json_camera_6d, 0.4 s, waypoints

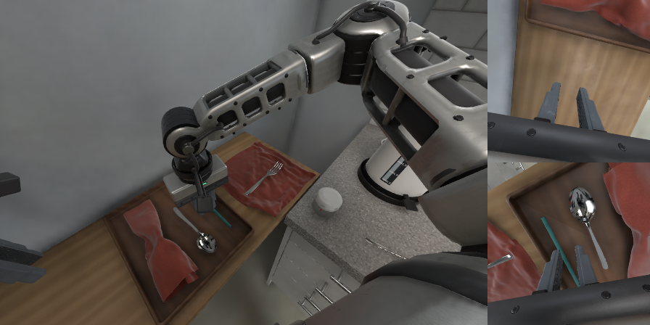R -89 101 422, 0 70 71, -82 41 -40, 21. L -348 169 295, 9 64 77, 71 50 -50, 26. Base. Head -22 45. Camera 441, 0 -71 -71
{"right": {"position": [-0.089, 0.101, 0.422], "rotation": [0.574, 0.580, -0.577, -0.819, 0.411, -0.401], "gripper": 0.021}, "left": {"position": [-0.348, 0.169, 0.295], "rotation": [0.697, -0.588, 0.410, 0.712, 0.498, -0.495], "gripper": 0.026}, "base": [0.000, 0.000, 0.000], "head": [-0.384, 0.785]}

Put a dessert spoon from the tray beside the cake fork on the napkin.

{"right": {"position": [-0.111, 0.128, 0.418], "rotation": [0.725, 0.487, -0.488, -0.689, 0.511, -0.514], "gripper": 0.021}, "left": {"position": [-0.348, 0.169, 0.295], "rotation": [0.697, -0.589, 0.409, 0.712, 0.498, -0.496], "gripper": 0.026}, "base": [0.000, 0.000, 0.000], "head": [-0.383, 0.785]}
